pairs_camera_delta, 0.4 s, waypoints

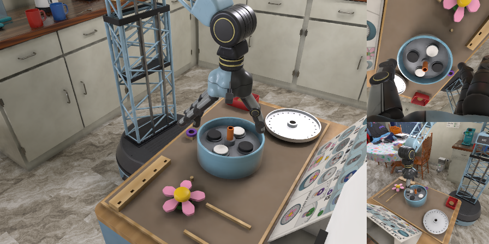R 124 5 848, 4 82 58, -98 -9 18, 152, tips 0 -90 176, 30 125 157, 0 88 178, -30 120 161. Camera 666, -4 -82 -58

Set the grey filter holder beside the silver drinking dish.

position x=+5 y=-5 z=+9 rotation rx=-0.2 ry=-3.8 rz=-3.0 grip=-13 thumb thumb_x=+0 thumb_y=+9 thumb_z=+0 index index_x=+0 index_y=-1 index_z=+0 middle middle_x=+0 middle_y=-10 middle_z=+0 ring ring_x=+0 ring_y=+5 ring_z=-5
